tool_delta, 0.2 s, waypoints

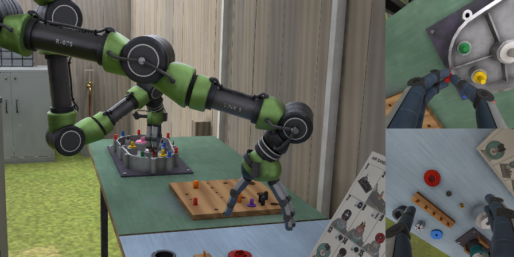R 160 434 1145, 0 100 -1, 90 0 -44, 126, tips 0 -75 146, 12 74 147, -12 74 147. L -128 467 1901, -3 100 -6, 27 7 96, 0, tips 0 9 146, 12 -8 147, -12 -9 147. Base. Camera 567, 1 20 98, 100 -3 0

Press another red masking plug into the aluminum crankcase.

R500500500 L500501507500500500501t500497499i500503499m500504499 B500500500
